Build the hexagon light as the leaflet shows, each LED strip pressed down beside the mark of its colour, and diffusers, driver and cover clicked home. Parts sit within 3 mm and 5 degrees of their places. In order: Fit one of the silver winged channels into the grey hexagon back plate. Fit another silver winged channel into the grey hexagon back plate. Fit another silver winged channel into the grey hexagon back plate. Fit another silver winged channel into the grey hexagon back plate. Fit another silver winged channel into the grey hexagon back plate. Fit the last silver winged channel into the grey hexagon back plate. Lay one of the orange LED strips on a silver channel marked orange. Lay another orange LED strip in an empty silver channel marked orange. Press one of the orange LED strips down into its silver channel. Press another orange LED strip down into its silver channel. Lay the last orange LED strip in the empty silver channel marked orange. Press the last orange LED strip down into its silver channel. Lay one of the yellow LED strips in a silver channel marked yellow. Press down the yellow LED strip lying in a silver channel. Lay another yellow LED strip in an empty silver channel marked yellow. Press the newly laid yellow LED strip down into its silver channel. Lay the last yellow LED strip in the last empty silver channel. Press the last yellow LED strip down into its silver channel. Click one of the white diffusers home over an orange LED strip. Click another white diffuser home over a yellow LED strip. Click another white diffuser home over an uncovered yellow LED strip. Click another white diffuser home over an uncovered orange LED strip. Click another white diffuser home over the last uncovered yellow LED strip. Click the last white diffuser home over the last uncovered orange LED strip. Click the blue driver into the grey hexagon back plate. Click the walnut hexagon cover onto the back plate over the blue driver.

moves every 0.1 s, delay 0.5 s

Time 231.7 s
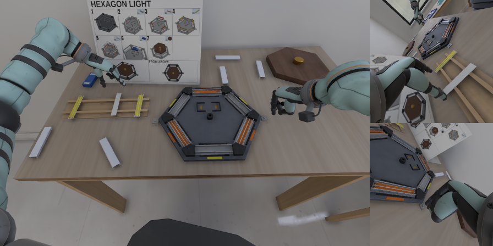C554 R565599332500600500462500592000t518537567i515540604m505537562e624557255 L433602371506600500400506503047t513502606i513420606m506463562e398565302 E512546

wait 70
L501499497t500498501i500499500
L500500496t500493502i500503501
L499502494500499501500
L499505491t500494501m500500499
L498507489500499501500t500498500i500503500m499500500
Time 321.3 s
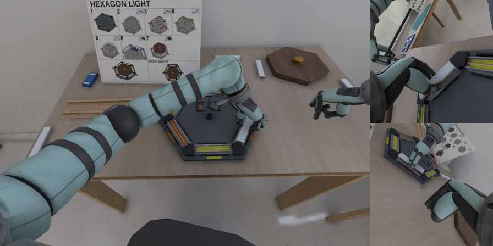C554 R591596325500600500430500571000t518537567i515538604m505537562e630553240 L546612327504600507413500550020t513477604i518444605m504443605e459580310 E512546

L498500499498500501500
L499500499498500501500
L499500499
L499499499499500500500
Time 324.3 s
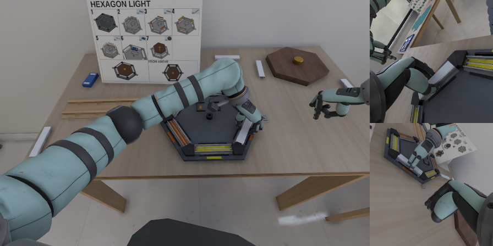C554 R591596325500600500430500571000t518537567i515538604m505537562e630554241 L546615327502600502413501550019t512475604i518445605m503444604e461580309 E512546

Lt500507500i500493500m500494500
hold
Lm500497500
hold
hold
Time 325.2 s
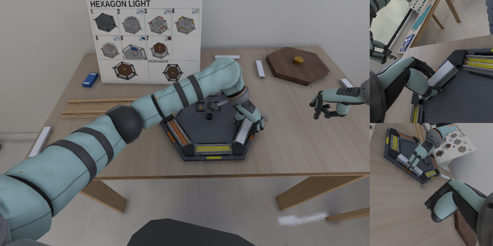C554 R591596325500600500430500571000t518537567i515538604m505537562e630553240 L545615327502600502413501550035t512484604i518436605m503436605e460580309 E512546

L473482499500497500500
L465484499500497500500e469502504
L461486498499497500500
L458488498499496501500i500499500
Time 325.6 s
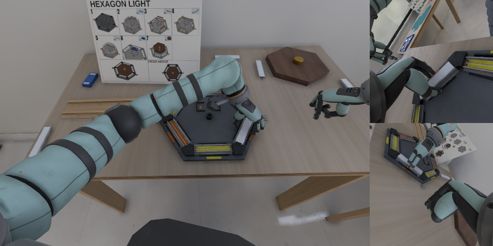C554 R591596325500600500430500571000t518537567i515538604m505537562e629553240 L545613327502600502413500550036t512485604i518435605m503436605e460579310 E512546

L457491497499496501500
L456493498499497500500
L456494499499497500500
L457495499499496501500t500501500e463500490
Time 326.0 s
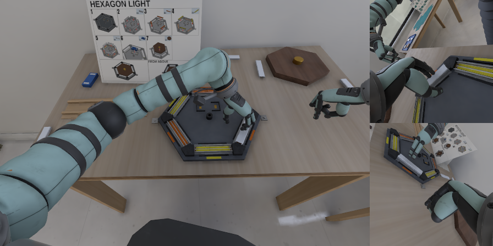C554 R591596325500600500430500571000t518537567i515538604m505537562e630553240 L534606327502600503411500546037t513485604i518436605m503435605e448579312 E512546

L457496498499496501500
L457496498499496500500
L457497498499496500500
L457499498499496501500
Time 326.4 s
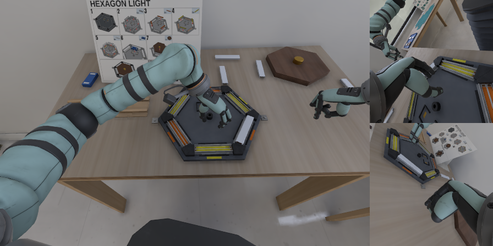C554 R591596325500600500430500571000t518537567i515538604m505537562e630553240 L516602326502600502409500541037t513485604i518435605m503435605e430579311 E512546

L456499499499496501500e467497480
L456499499500497500500
L456499498500497500500
L456499498499496501500i500499500m500499500
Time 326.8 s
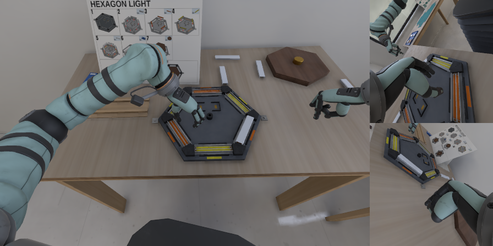C554 R591596325500600500430500571000t518537567i515538604m505537562e630554240 L497601326501600502406501535038t513486604i518435605m503435605e413579306 E512546

L457498499499496501500
L457499498499496501500
L456500498499496500500e477491473
L455500498500496500500t500501500
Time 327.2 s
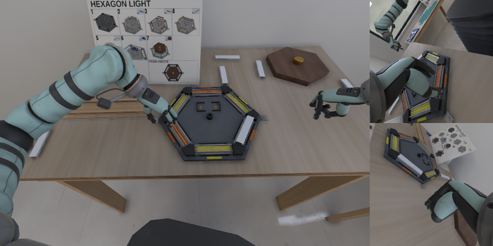C554 R592596325500600500430500571000t518537567i515538604m505537562e630554240 L478601325501600502404501529038t513486604i518435605m503435605e397577297 E512546

L455500497500496501500
L455500497500496501500
L456500498500496501500
L457500499499496501500e490493479
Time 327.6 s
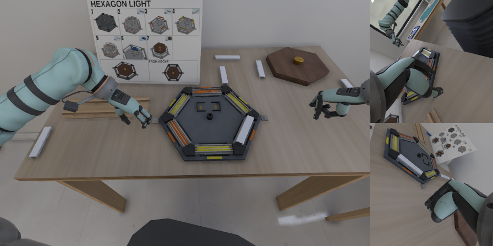C554 R592596325500600500430500571000t518537567i515538604m505537562e630554241 L459601325501600501403500523039t513486604i518435605m503434605e384571285 E512546

L457501499499496501500
L457502498500496501500
L457503497500496501500
L457503497500496500500i500499500m500499500
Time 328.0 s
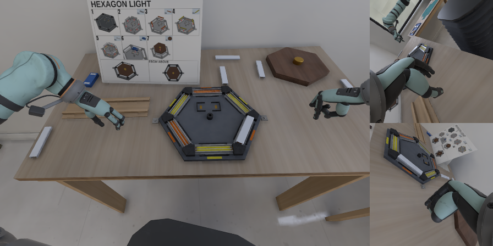C554 R592596325500600500430500571000t518537567i515538604m505537562e630554241 L440601324501600501402501517040t513487604i518435605m503434605e374566272 E512546

L456503497500496501500
L457503498500496501500
L457505498499496501500
L457507499499496501500t500501500
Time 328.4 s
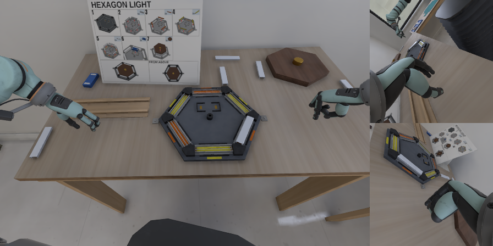C554 R592596325500600500430500571000t518537567i515538604m505537562e630554241 L421602324501600501401501511040t513487604i518435605m503434605e370564262 E512546

L461508498500497501500
L465510497500497501500
L471511498500497501500
L477511498500497501500
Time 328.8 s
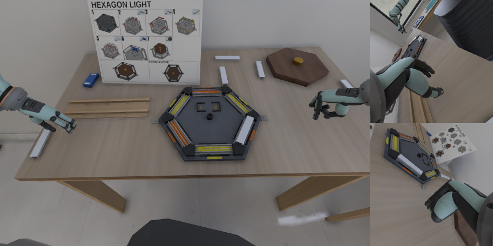C554 R592596325501600500430500571000t518537567i515538604m505537562e630554241 L402604324501600501400501505041t513487604i518434605m503434605e368562256 E512546

L484510498
L490510498
L495508499
L499505499
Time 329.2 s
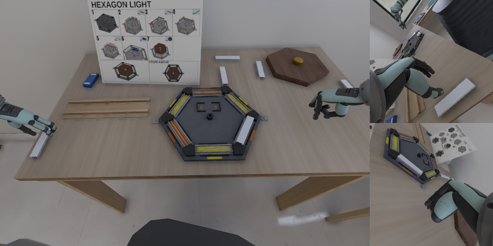C554 R592596325501600500430500571000t518537567i515538604m505537562e630554241 L385608323501600500400501500041t513488604i518434605m503433605e368563254 E512546

L500502499
hold
hold
hold
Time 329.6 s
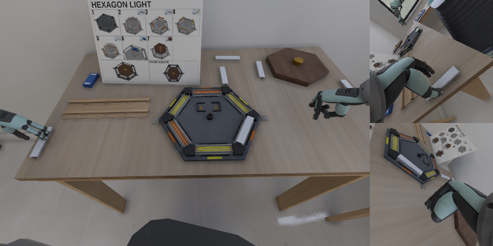C554 R592596325501600500430500571000t518537567i515538604m505537562e630554241 L377614323500600500400500498041t513488604i518434605m503433605e369565255 E512546

hold
L501499498
L502498498
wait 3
L501500499t500499500i500501500
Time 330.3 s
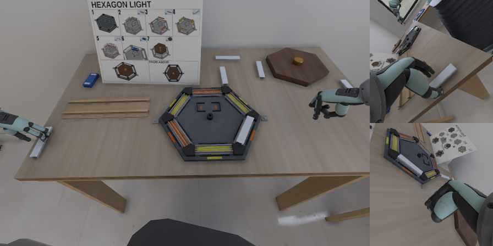C554 R592596325501600500430500571000t518537567i515538604m505537562e630554241 L376616323500600500400500497041t513488604i518434605m503433605e369566255 E512546

L502502500t500493500i500504500m500502500
L502503500501499499500t500499500i500501500m501500500
L501504500t500493499i500505499m500503499
L501503500t500501500i500501500m500500501
L501501500t500493499i500505499m500502500
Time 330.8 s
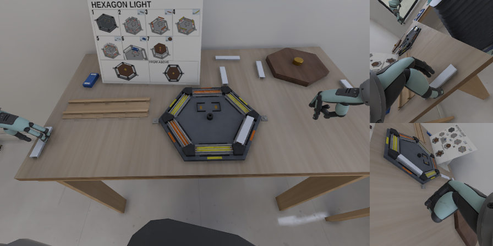C554 R592596325501600500430500571000t518537567i515538604m505537562e630554241 L377616323500600500400500497041t513488604i518434605m503433605e369566255 E512546

L501500499t500502501i500498501
L501500499
L501500499
L501500499t500502500i500499500
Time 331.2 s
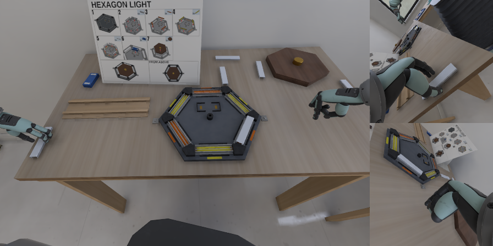C554 R592596325501600500430500571000t518537567i515538604m505537562e630554241 L377618324501600501400501497036t513484604i518436605m504435605e369568255 E512546

L500500499
L500500499
L501500499
L501500499
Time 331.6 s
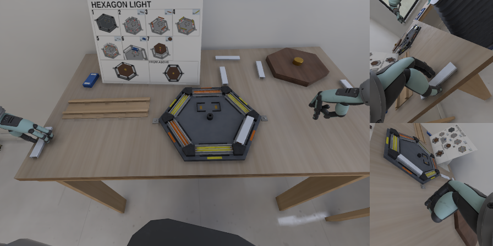C554 R592596325501600500430500571000t518537567i515538604m505537562e630554241 L377619324501600501400501497034t513483604i518437606m504436605e370569255 E512546

L500498499
hold
hold
hold
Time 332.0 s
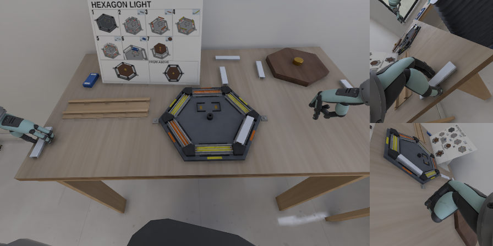C554 R592596325501600500430500571000t518537567i515538604m505537562e630554241 L377619324501600501400501497036t513485605i518436606m504436605e370569256 E512546

hold
hold
Lt500499500i500502500
Lt500493500i500508500m500506500
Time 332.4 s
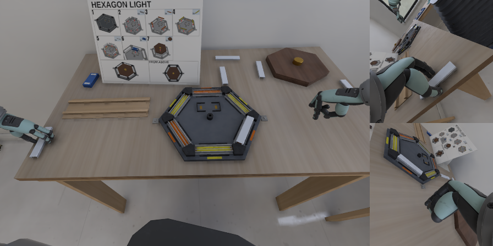C554 R592596325501600500430500571000t518537567i515538604m505537562e630554241 L378619324501600501400501497036t513485605i518436606m504436605e370569256 E512546

Lt500488500i500512500m500511501
Li500506500m500511501
Lt500495500i500506500m500505500
Lt500498499i500504499m500501499
Lt501494498i500507498m500502498
Lt501492498
Lt501491498m500503499
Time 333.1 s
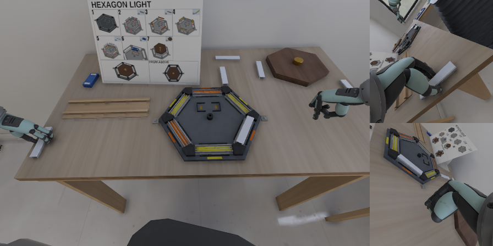C554 R592596325501600500430500571000t518537567i515538604m505537562e630554241 L377619324501600501400501497025t513480605i518443606m504441605e370569256 E512546

hold
hold
L501495499
L503491499500501500500
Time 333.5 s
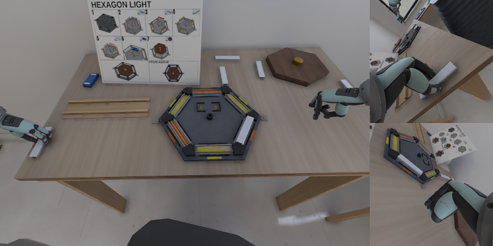C554 R592596325501600500430500571000t518537567i515538604m505537562e630554241 L377619324501600501400501497021t513479605i518446606m504445605e370569256 E512546

L508485498500503500500
L514480498500504499500
L524479497500507499500
L534481496500511500500
L539485496500513499500
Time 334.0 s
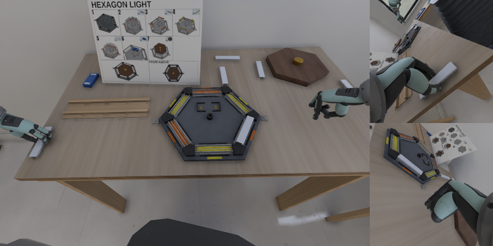C554 R592596325501600500430500571000t518537567i515538604m505537562e630554241 L378619324501600501400501497020t513478605i518446606m504445605e370569255 E512546

L541488496500513499500
L542489496501513499500
L542490495501513499500
L542492495500513499500
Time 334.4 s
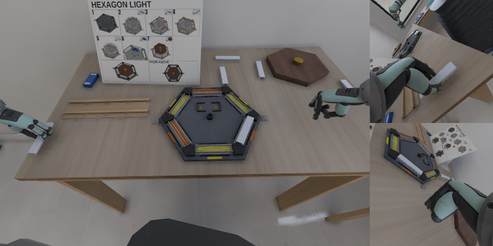C554 R592596325501600500430500571000t518537567i515538604m505537562e630554241 L384612323501600501400501504020t513478605i518446606m504445605e369565255 E512546

L543494496500514498500
L543496496501514498500
L543497496501513499500
L543498496500513499500e514514526
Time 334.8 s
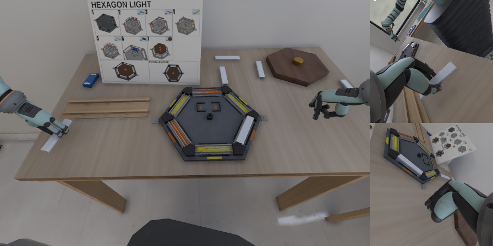C554 R592596325501600500430501571000t518537567i515538604m505537562e630554241 L402606322501600501403501523020t513478605i518446606m504445605e369562258 E512546

L544498496500514498500
L544498496501514498500
L543498495501513499500
L543498495501513499500
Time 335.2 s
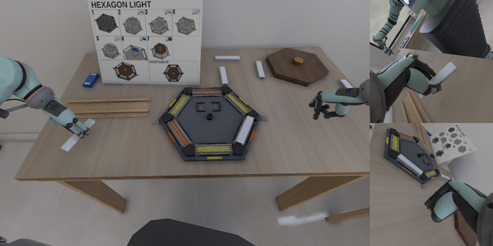C554 R592596325501600500430501571000t518537567i515538604m505537562e630554241 L421604320502600501410502543020t513478605i518446606m504445605e371563266 E512546

L543498496501513499500
L542498496501513499500
L542498496500514499500e534513530
L542499497500514499500
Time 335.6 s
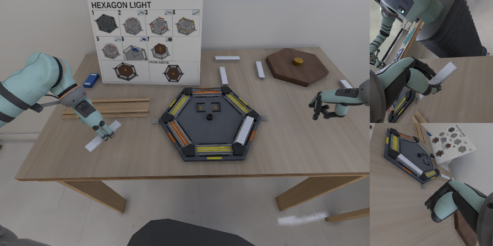C554 R592597325501600500430501571000t518537567i515538604m505537562e630554241 L440604318503600501421502561020t513478605i518446606m504445605e378569278 E512546

L542500497501513499500
L541499496501513498500
L540499495501513498500
L541500494501513499500
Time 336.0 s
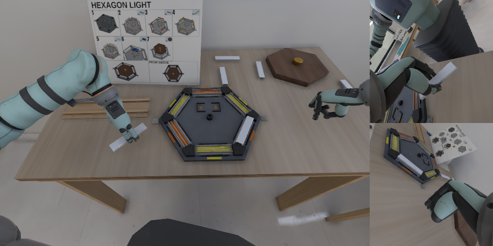C554 R592597325501600500430501571000t518537567i515538604m505537562e630554241 L459604317504600501435502576020t513478605i518446606m504445605e389573291 E512546

L542501494501513499500e546505517
L543501495501513499500
L543501496501513499500
L539502496501512499500
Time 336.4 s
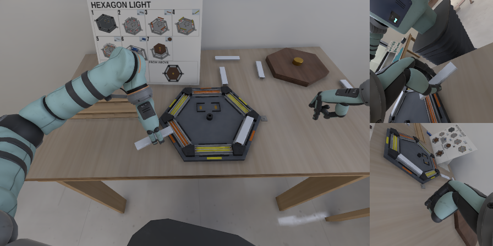C554 R592597325501600500430500571000t518537567i515538604m505537562e630554241 L478604315505600500453502588020t513478605i518446606m504445605e406577303 E512546

L534504495501511499500
L528504497501509499500
L523504499501507499500
L518504499501506498500e524504497
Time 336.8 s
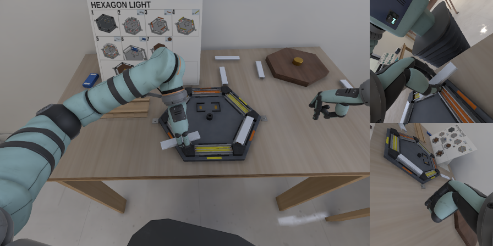C554 R592597325501600500430500571000t518537567i515538604m505537562e630554241 L497605313505600499472502596020t513478605i518446606m504445605e426578311 E512546

L513504498500504499500
L507504498500502499500
L503503499501501499500
L501501499
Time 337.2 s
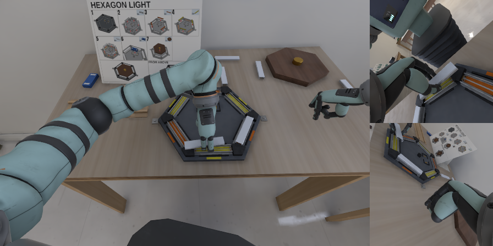C554 R591597325500600500430500571000t518537567i515538604m505537562e630554241 L513608311505600499490502599020t513478605i518446606m504445605e443576313 E512546

L499500499
hold
hold
hold
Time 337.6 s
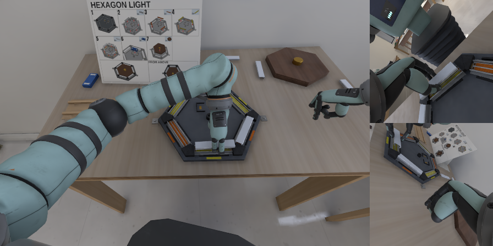C554 R591597325500600500430500571000t518537567i515538604m505537562e629554241 L520610311506600498497502600020t513478605i518446606m504445605e451577312 E512546

hold
L499499499500501500500
L497499499
L497499499500500500500
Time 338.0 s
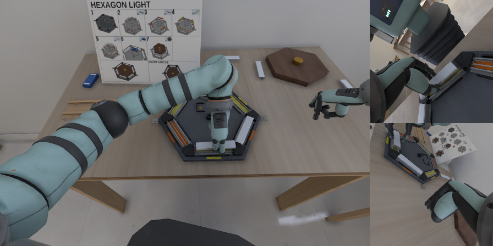C554 R591597325500600500430500571000t518537567i515538604m505537562e630554241 L520611311507600499497501600020t513478605i518446606m504445605e452578312 E512546

hold
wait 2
L499500499
L498501500
L498501500
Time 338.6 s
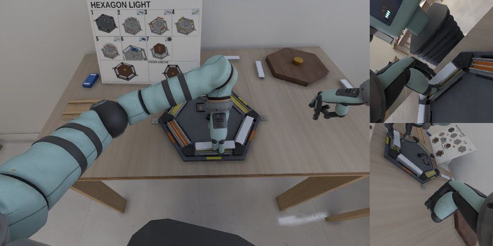C554 R591597325500600500430500571000t518537567i515538604m505537562e630554241 L520611311506600499498501600020t513478605i518446606m504445605e452578312 E512546

L498501499499500499500
L498501499
L498500499500501500500
L498500499
hold
